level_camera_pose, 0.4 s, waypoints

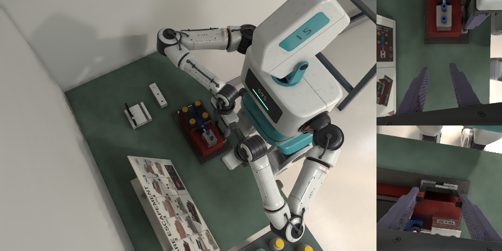R 126 1196 555, 0 100 0, 48 0 -87, 77. L 136 1085 376, -17 96 22, 80 0 61, 40. Base. Camera 2118, -1 91 42, 100 1 0
R532799389500600500548500413077 L534771344483596522580500561040 B500500500

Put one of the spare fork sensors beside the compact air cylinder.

R531800389500600500549500413067
